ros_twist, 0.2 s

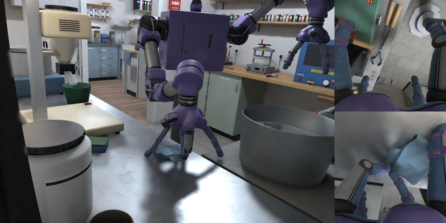R 675 -243 14, 0 3 -100, -98 20 0, 0, tips 0 -12 174, 126 0 173, 0 8 173, -125 0 173. L 444 406 299, 0 0 -100, 0 -100 0, 195, tips 0 110 179, 110 0 179, 0 -110 179, -110 0 179. Camera 1398 -534 414, -91 27 -31, 27 96 7

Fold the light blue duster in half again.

right_twist: {linear: {x: 0.001, y: 0.000, z: 0.029}, angular: {x: 0.02, y: -0.06, z: 0.00}}
right_gripper: {position: 0.000}
right_thumb: {thumb_x: 0.000, thumb_y: 0.005, thumb_z: -0.003}
right_index: {index_x: 0.000, index_y: 0.000, index_z: 0.000}
right_middle: {middle_x: 0.000, middle_y: 0.000, middle_z: 0.000}
right_ring: {ring_x: 0.019, ring_y: 0.000, ring_z: 0.008}
left_twist: {linear: {x: 0.000, y: 0.000, z: 0.000}, angular: {x: 0.00, y: 0.00, z: 0.00}}
left_gripper: {position: 0.195}
left_thumb: {thumb_x: 0.000, thumb_y: 0.000, thumb_z: 0.000}
left_index: {index_x: 0.000, index_y: 0.000, index_z: 0.000}
left_middle: {middle_x: 0.000, middle_y: 0.000, middle_z: 0.000}
left_ring: {ring_x: 0.000, ring_y: 0.000, ring_z: 0.000}
